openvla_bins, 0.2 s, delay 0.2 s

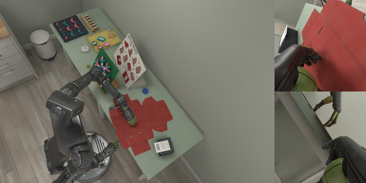R -175 454 1618, 52 17 84, 48 -87 -12, 72, tips 15 -12 123, 15 106 124, 6 43 74, -10 40 66, -22 39 60. L -59 230 1661, 23 36 90, -37 -83 42, 80, tips 15 1 125, 21 -94 125, 4 -94 125, -12 -95 121, -27 -95 107. Base. Camera 2444, 10 -47 -88

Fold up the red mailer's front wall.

128 128 128 128 128 128 190 128 128 128 128 128 128 128 128 128 128 128 128 128 128 128 127 128 130 128 128 128 211 128 128 128 128 128 128 128 128 128 128 128 128 128 128 128 128 128 128
